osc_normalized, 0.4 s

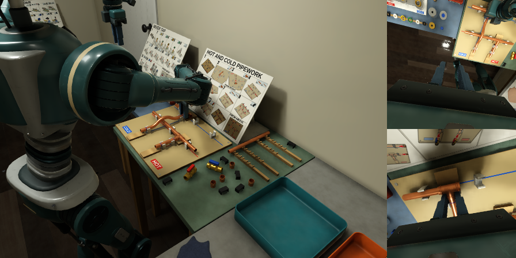R 555 -81 38, 0 0 -100, -40 -92 0, 19. L 444 151 363, 0 0 -100, -40 -92 0, 30. Base. Camera -301 -658 683, 70 43 -58, 53 -85 1

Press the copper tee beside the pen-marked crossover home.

[0.011, -0.005, 0.005, 0.000, 0.000, 0.000, 1.00, 0.000, 0.000, 0.000, 0.000, 0.000, 0.000, 0.45, 0.000, 0.000, 0.000]
